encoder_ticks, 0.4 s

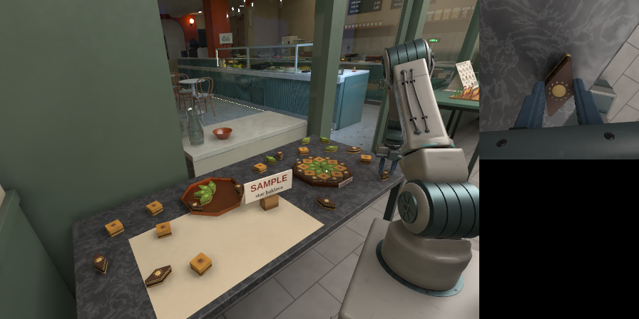R joints 59 43 -24 99 24 43 -22, 190 -517 892, 0 0 -100, -96 -29 0, 30. Torso joints 545. Base. Camera 134 538 1415, 57 -70 -44, -79 -61 -6
2718,2539,1779,3173,2321,2534,1801,30,545,0,0,2048

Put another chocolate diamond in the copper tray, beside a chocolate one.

2661,2486,1756,3183,2294,2577,1855,26,545,0,0,2048
